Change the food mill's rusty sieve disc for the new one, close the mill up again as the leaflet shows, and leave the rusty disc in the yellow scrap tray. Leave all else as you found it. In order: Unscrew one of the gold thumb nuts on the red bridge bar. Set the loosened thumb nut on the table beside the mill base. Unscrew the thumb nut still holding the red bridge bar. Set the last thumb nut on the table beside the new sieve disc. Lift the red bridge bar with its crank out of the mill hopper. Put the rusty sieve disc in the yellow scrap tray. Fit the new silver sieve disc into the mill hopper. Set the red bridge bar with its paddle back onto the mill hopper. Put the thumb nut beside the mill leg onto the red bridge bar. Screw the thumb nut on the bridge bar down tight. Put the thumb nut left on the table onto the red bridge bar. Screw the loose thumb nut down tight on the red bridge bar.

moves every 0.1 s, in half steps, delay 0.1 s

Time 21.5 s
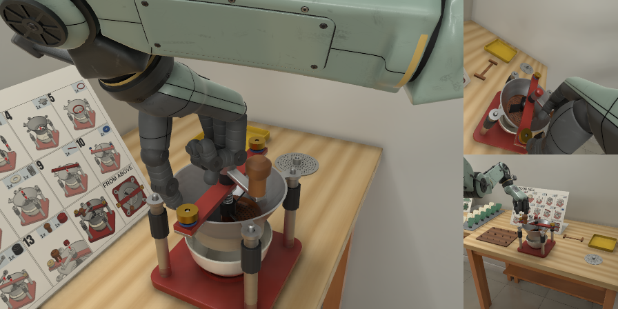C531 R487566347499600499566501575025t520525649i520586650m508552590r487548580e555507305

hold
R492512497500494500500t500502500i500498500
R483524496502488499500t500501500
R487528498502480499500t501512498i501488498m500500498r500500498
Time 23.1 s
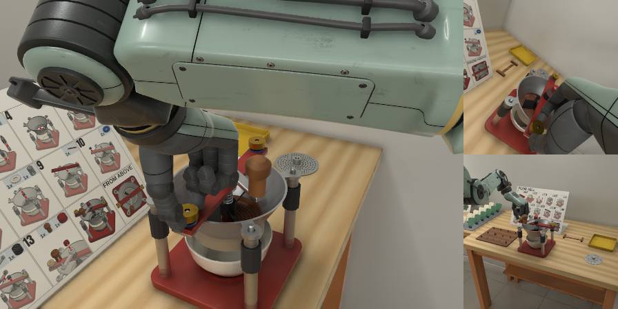C531 R485575346499600500546501589012t520534648i521577649m508552588r487548579e560513303

R500500500500494500500t501509498i501491498m500500497r500500497
R498500501500490500500t501514497i502486496
R500500500500476500500i502486496m500500496r500500496
R500498500500460500500t501514496i502486496m500500496r500500496
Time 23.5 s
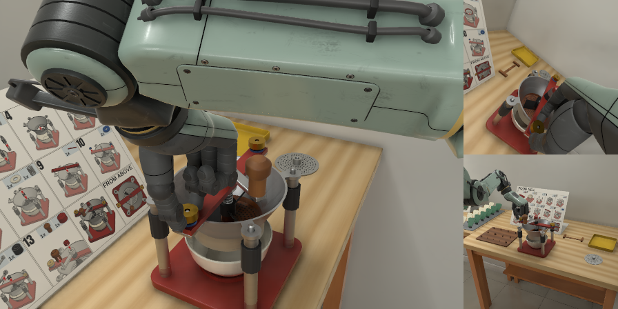C531 R485575346500600500542501591010t520535648i521577650m508552587r487548578e561514303

R500500500500440500500t501511497i502487497m500500496
R501500502500426500500t500509497i502489497m500500496r500500497
R503498500500424500500t499508498i501491498m500500496r500501497
R502500499498426501500t499510498i502489497m500500496r500501497
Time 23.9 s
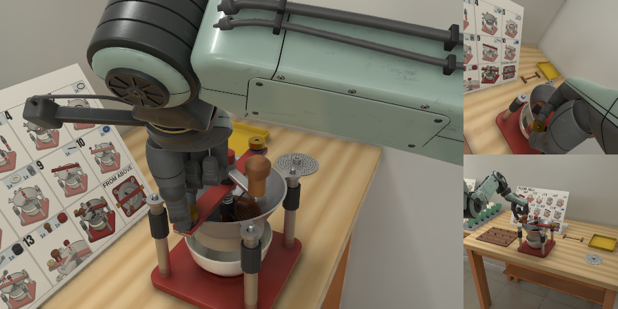C531 R485575346501600499500501600009t521536648i521576650m508553582r487548573e574523301

R502500499500428503500t499512497i502487496m500500496r500501497
R502500499500430503500t499514496i502485495r500501497
R500500500498432501500m500501498
R500500500498436501500i502486496r500501498
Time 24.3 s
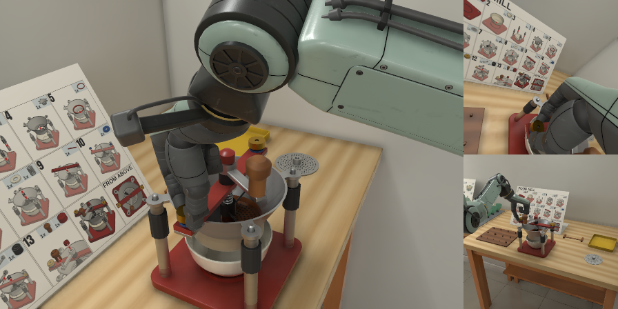C531 R486575346501600500447501585008t521537648i521576650m508553577r487550569e587531302

R500500500498438501500m500501499r500502499
R500500500498440501500
R500500500498440501500
R500500500498440501500
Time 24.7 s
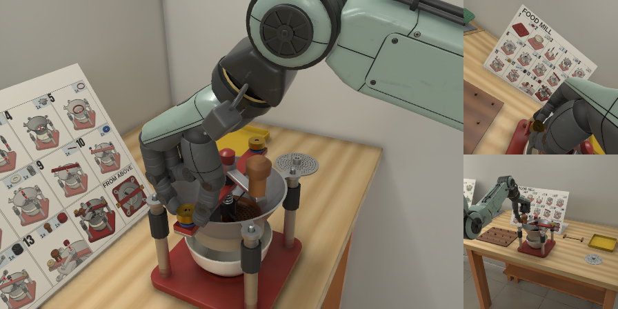C531 R486575346501600500414501550009t520537648i521576650m508554576r487552568e593532305

R500500500498438501500
R500500500497438500500
R500500500497438500500
R502500499497436500500
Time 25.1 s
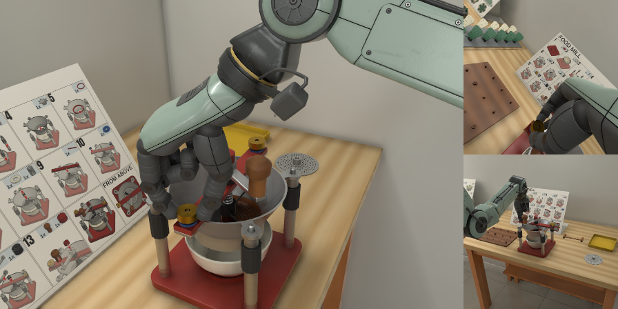C531 R485575346501600501400501505009t520537648i521576650m508554576r487552568e591531311

R502500499497434500500
R500500500499430498500
R500500500499428498500
R500500500499426498500
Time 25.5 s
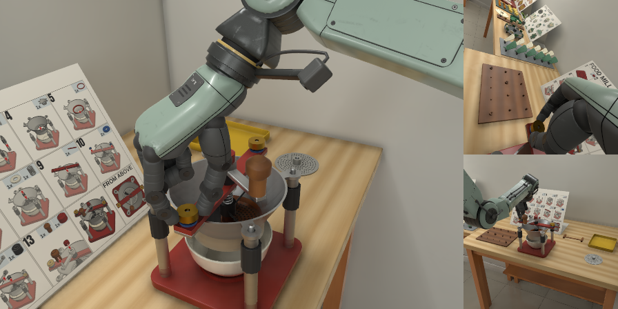C531 R485575347500600501411501455009t520537648i521576650m508554576r487552568e583525319

R500500500499428498500
R500500500499434498500
R500500500500440500500
R500500500500446500500
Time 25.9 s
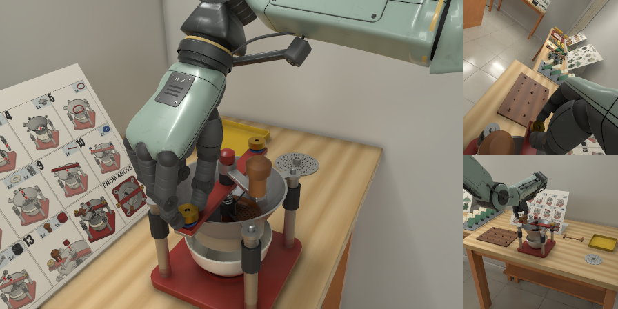C531 R485575347500600501447501415009t520537648i521576650m508554576r487552568e569512329

R500500500500454500500
R500502500500462500500
R502500499502476499500t500511497i502487496
Rt500510497
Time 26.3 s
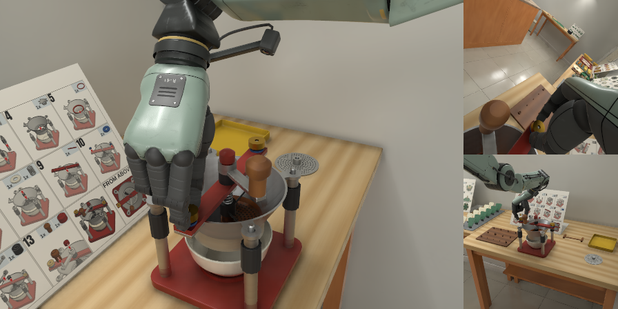C531 R485575347499600500480500402009t520537648i521576650m508554576r487552568e558498334

Rt500511497
Rt500513496i502486496
Rt501512497i502488497
Rt501505499i501495499
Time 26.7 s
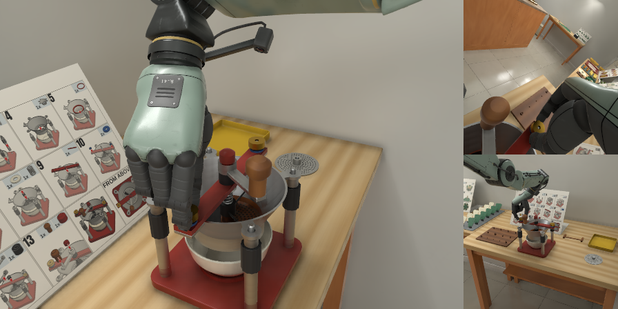C531 R485575346500600501484501401009t519536648i521575650m508554576r487552568e557496335

Rt500499500i500500499
R500500500500504500500t500499500i500501500
R500500500500508500500t500499500
R500500500500522500500t500499500i500501500
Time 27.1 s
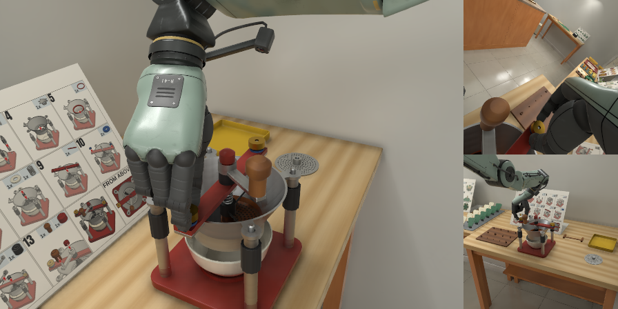C531 R485575346500600501482501402012t519535648i521577650m508554576r487552568e557497334

R500500500500538500500t500498500i499502500
R500500500498548501500t500496500i499503500
R500500500498554501500i499503500
R503502500500560500500t501498500m500500502r500499502
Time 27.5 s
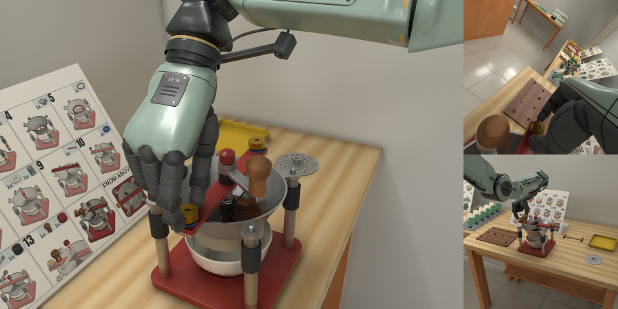C531 R485575347501600500454501411016t519532648i520580650m508554576r487552568e565508331

R503502500500568500500i500501500m500499507r500498506
R500502500501572502500m500498509r500499506
R499500498501572502500m500497506r500499507
R502500499500572500500m500498505r500499506
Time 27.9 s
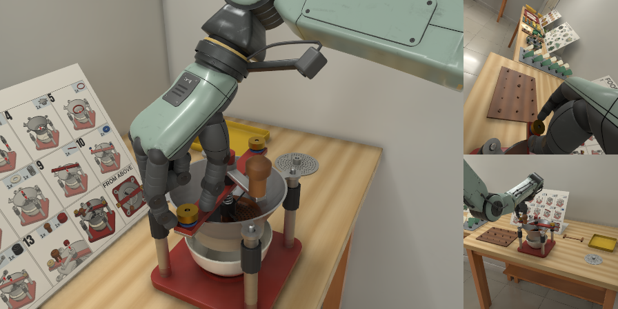C531 R485575347501600500415501447017t520531648i520582650m508552583r487550573e579522323

R502502499501570502500m500500503r500498505
R499502498501568502500
R499500498501566502500m500501502
R499500498503562500500m500501502
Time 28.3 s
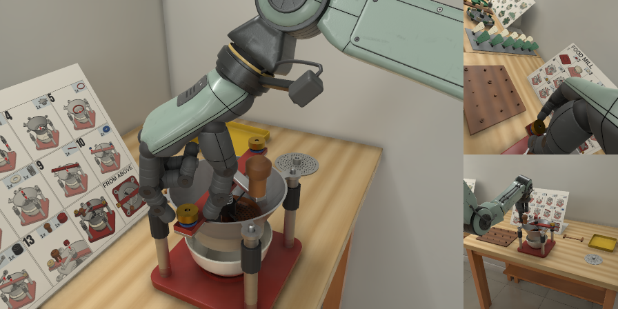C531 R486575346501600499400501498017t520531648i520582650m508551587r487548579e590530313

R499502498502560499500
R498502501502560499500m500501502
R498500501503560500500
R499500498503562500500
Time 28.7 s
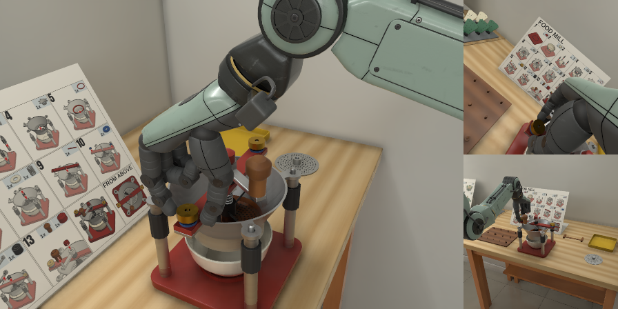C531 R486575346501600499410501543017t520531648i520582650m508552589r487548579e593532307

R499500498502562499500
R499500498502562499500
R499502498502564499500
R500502500502568499500
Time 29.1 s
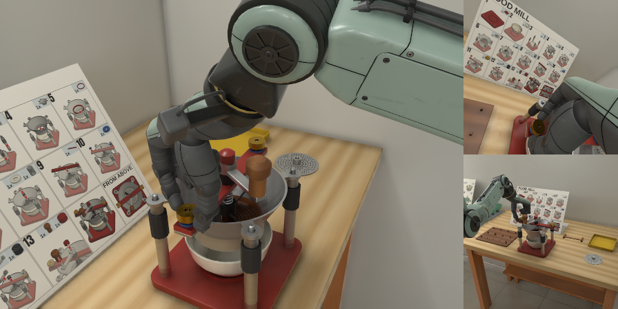C531 R486575346500600499440501580017t520531648i520582650m508552590r487548579e590532303

R500500500500570497500
R497498500500572497500
R497498500500576497500
R499500498500578497500
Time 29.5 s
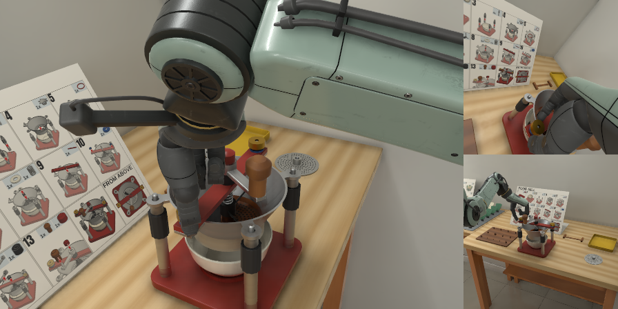C531 R486575346499600499491501600017t520531648i520582650m508552590r487548579e580527301

R499500498502574496500
R500498500502560496500
R500496500500544497500i500501500
R500496500499522498500
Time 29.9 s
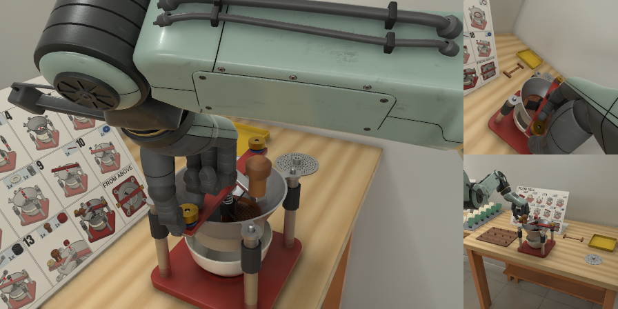C531 R485575346499600500541501591017t520531648i520582650m508552590r487548579e564516302

hold
hold
hold
Rt500502500i500498500
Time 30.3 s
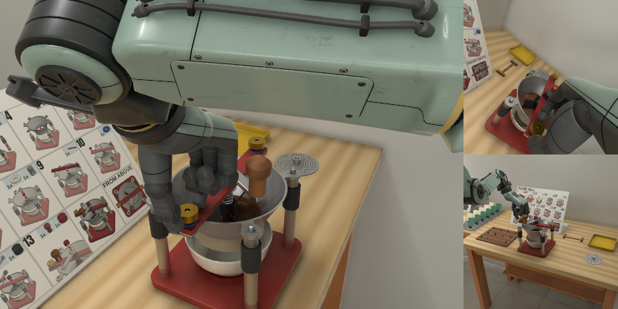C531 R485575346499600499546501589018t520531648i520583650m508552590r487548579e560513303

R500502500499498498500t500504500i500495500
hold
R502500499500498500500t500503500i501495500
R502500499500496500500t500503500i501495500
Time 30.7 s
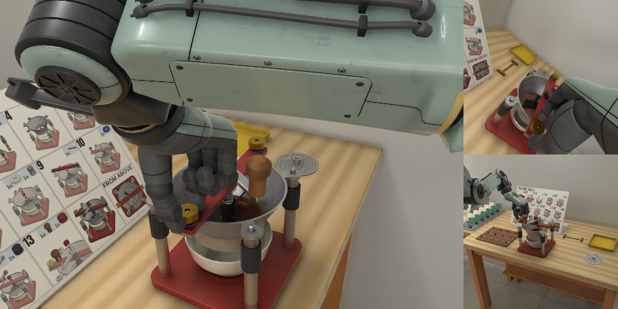C531 R485575346500600499545501589012t520534648i520578650m508552590r487548579e560513303

R500500500500490500500t500499500i500499500
R500498500500476500500t500505499i500494498m500500498r500500499
R500500500500458500500t501511497i502488496m500499496r500500496
R502500499501440502500t501514496i502485495
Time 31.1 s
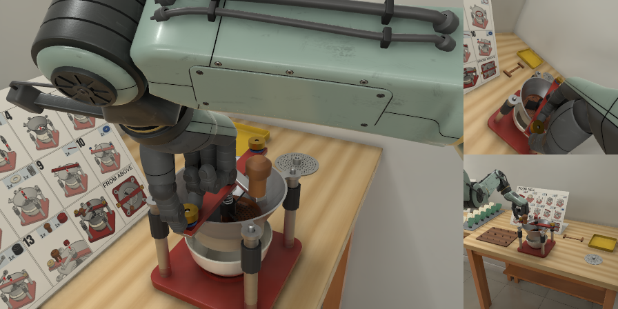C531 R485575346500600499532501595011t520535648i521577650m508552589r487548579e563515302

R502500499501428502500m500500496r500500496
R502500499500424500500t500513497i502485496m500500496r500500497
R500500497498424501500m500500496r500500497
R500500497500428503500m500500496r500501497
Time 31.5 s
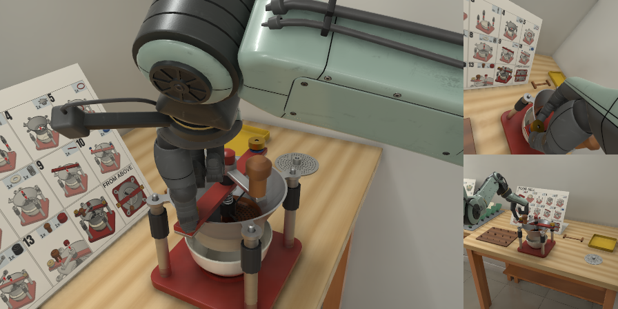C531 R486575346501600499478501598008t521537648i521576650m509552583r487548574e578526301

R500500500500430503500m500500496r500501497
R500500500498432501500
R502500499498434501500m500500497r500501497
R502500499498436501500
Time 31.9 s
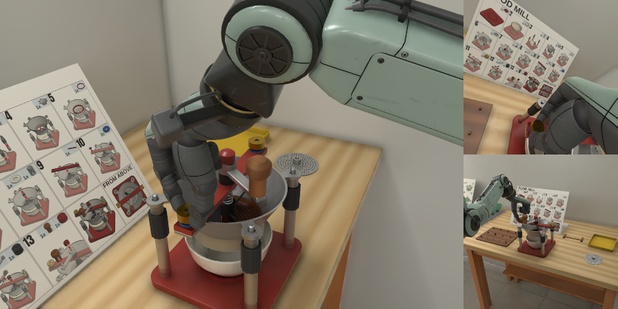C531 R486575346501600500431501573008t521537648i521577650m509552579r487549570e590531303

R502500499498438501500m500501498r500501498
R502500499498440501500
R500500497498440501500t499511496m500502498r500501499
R500500497497438500500
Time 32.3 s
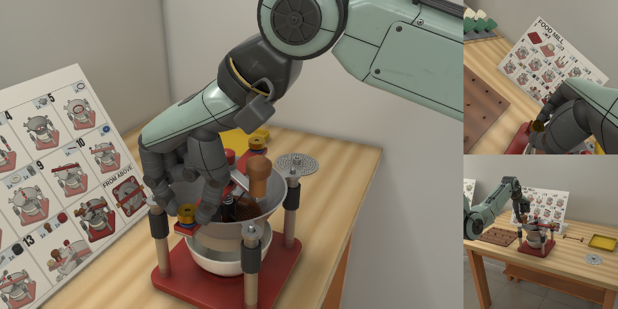C531 R486575346501600501406501533008t521537648i521577650m509553577r487551568e593532306

R502500499497438500500
R502500499497438500500
R502500499497436500500
R502500499497432500500
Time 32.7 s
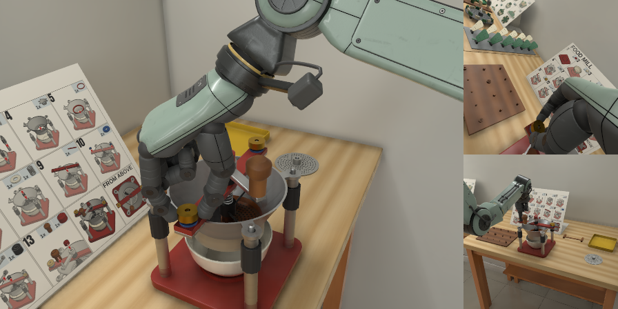C531 R486575346501600501401501486009t519537648i521576650m509554575r487551567e590530313

R500500500499430498500
R500500500499428498500
R500500500499426498500
R500500500500428500500
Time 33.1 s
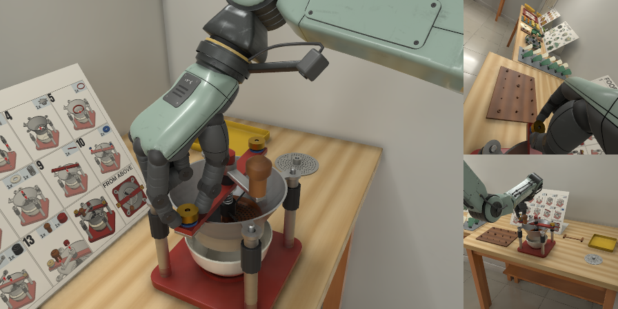C531 R485575346501600501423501436009t519536648i521576650m509554575r487551567e580522322

R502500499500436500500
R502500499499442498500
R500500500499446498500
R500500500500454500500t502513497i502487496
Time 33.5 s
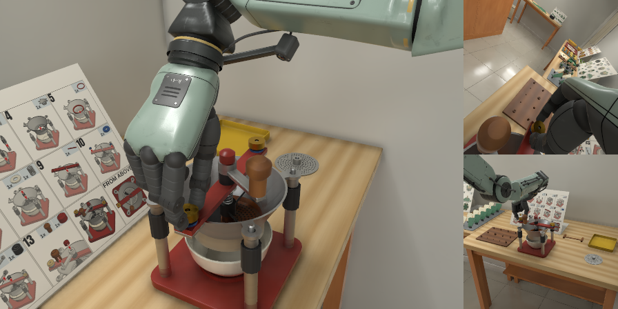C531 R485575346500600500462500407009t519536648i521575650m509554575r487551567e566509331

R500500500502462499500
R502500499502478499500t501511498i502489497
Rt500506499i501494498
Ri501495499
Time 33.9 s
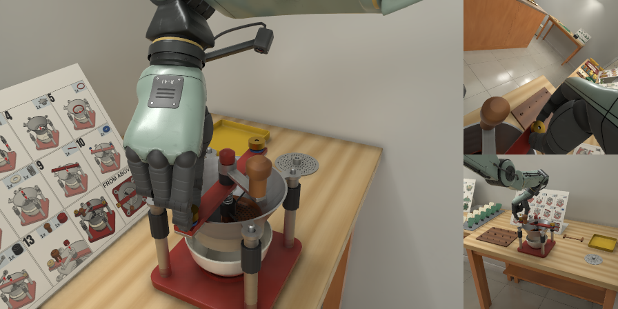C531 R485575346500600501484501401010t520536648i521575650m509554575r487551567e557496335

Rt500508498i501493498
Rt501506499i501494499
Rt500502500i500498500
Rt500499500i500500499
R500502500500504500500i500501500
R500500500500510500500t501499500
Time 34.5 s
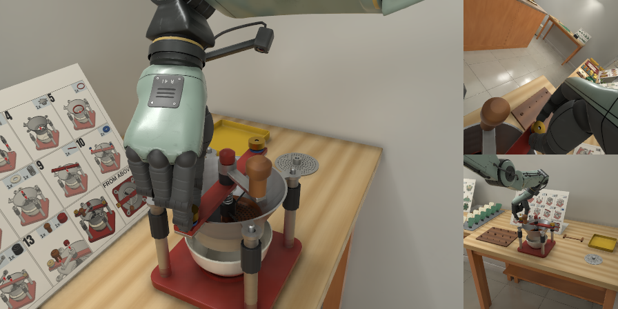C531 R485575346500600501484501401011t519534649i521576650m509554575r487551567e557497334

R500500500500526500500t501499500i500501500
R500500500500540500500t501497500i500503500
R501500502500550500500t500497500
R500498500498556501500
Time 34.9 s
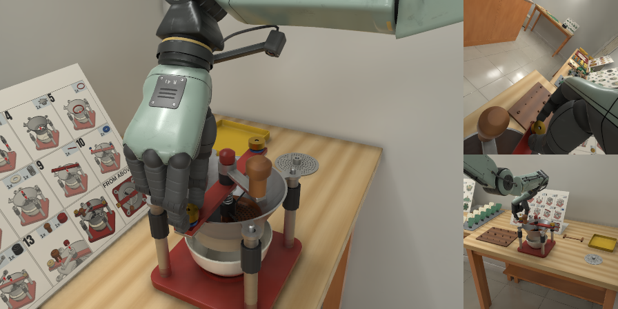C531 R485575346501600501466501406014t520532648i521578650m509554575r487551567e563505332

R500500500498562501500i500502500m500499505r500499504
R500502500501568502500i499502500m500499507r500499506
R500502500501572502500m499500507r500499506
R502500499500574500500m499500507r500499507
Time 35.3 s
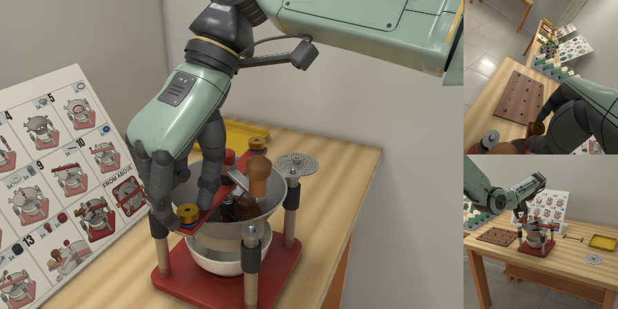C531 R485575346501600500427501432018t520530649i521581650m509553580r487550571e576519325

R502500499500572500500m499501504r500499506
R500500500501570502500m500500503r500499505
R498500501503568500500m500500503
R499500498503564500500
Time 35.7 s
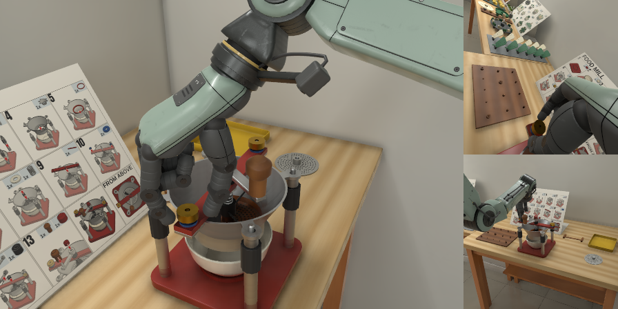C531 R486575346501600499402501481018t520530649i520582650m508554586r487549579e588529315

R499502498501562502500m500500502
R500502500501560502500m500500502
R500500500503560500500
R499500498502562499500
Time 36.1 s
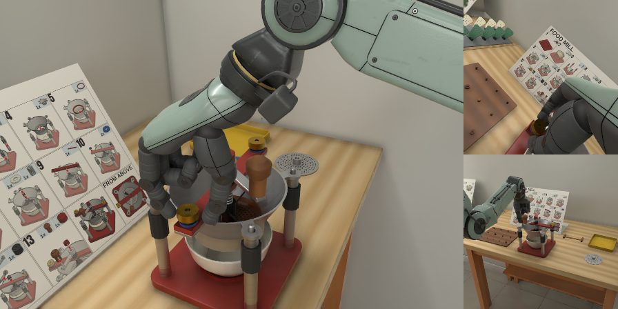C531 R486575346500600499404501529018t520530649i520582650m508553588r487549580e593532308

R499500498502562499500
R500500500502562499500
R500500500502562499500
R498500501503564497500
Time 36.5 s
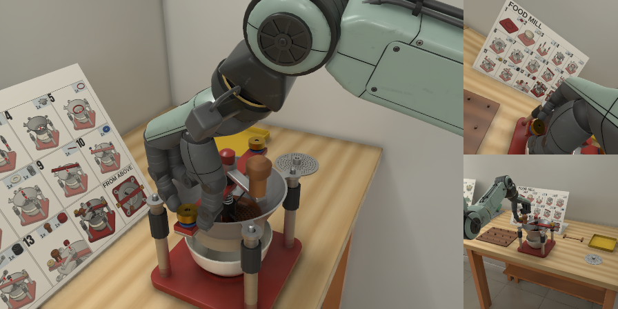C531 R486575346500600498428501570018t520530649i520582650m508553589r487549580e592532303

R497500500503568497500
R499500498500570497500
R499500498500572497500
R497500500500576497500
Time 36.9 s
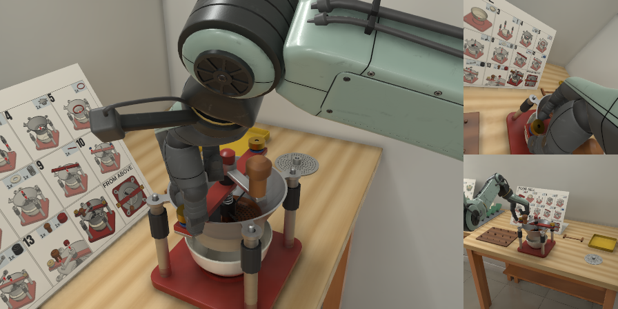C531 R486575346499600498472501596018t520530649i520582650m508553589r487549580e582528301

R498500501500578497500
R498498501500572497500
R500498500500560497500
R500498500500540497500
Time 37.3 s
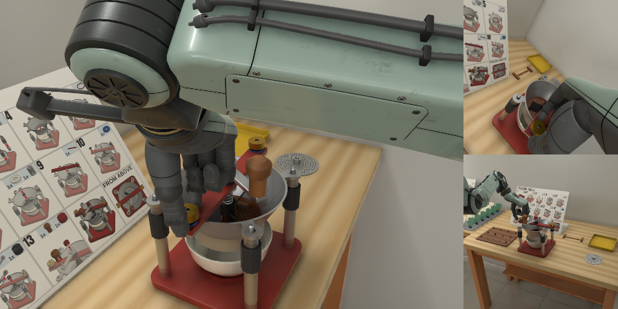C531 R485575346499600499529502596018t520530649i520582650m508553589r487549580e566518302

R500498500500516497500
hold
hold
R500498500500500500500
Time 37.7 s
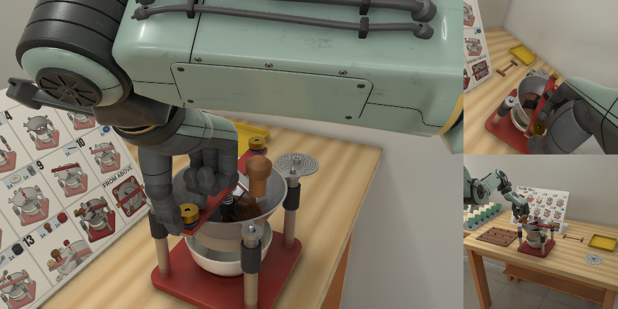C531 R485575346500600499546501589018t520530649i520582650m508553589r487549580e560513303

hold
Rt500503500i501497500
Rt500505500i501495500
R500500497500498500500
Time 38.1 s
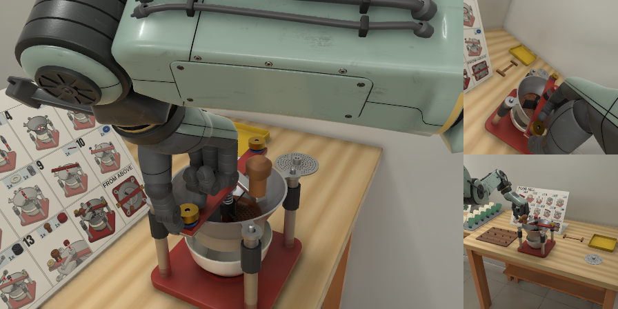C531 R485575346500600499546501589017t520531649i520582650m508553589r487549580e560513303

Rt500504500i500495500
R500500500500496500500t500504500i499500500
R500500500500494500500t500501499i500497499
R500500500500484500500t500507498i501491498m500499498r500500498
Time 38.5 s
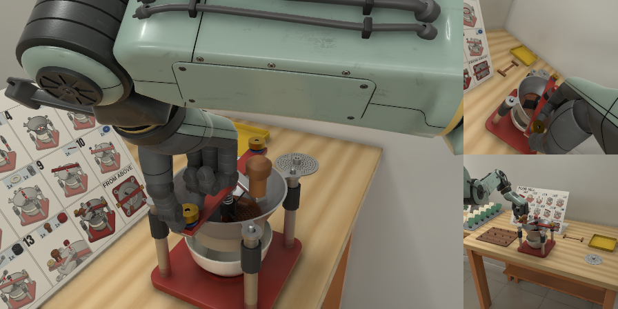C531 R485575346500600499544501590012t520535649i520578651m508553589r487549580e561513303

R502502499500468500500t500512496i502486496m500500496r500500496
R502500499500450500500t501514496i503485495
R500500500500432500500i503484495m500500496r500500496
R500500500500424500500m500500496r500500497
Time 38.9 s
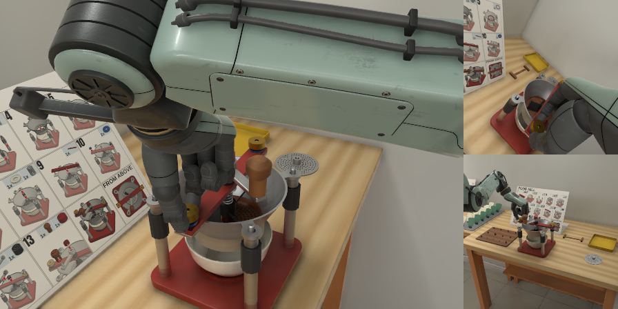C531 R485575346500600499522501598010t520536648i521577650m508553586r487549576e568519301

R502498499500422503500i502485496m500500496r500500497
R502500499500424503500m500500496r500501497
R502500499498430501500
R502500499498432501500m500500496r500501497
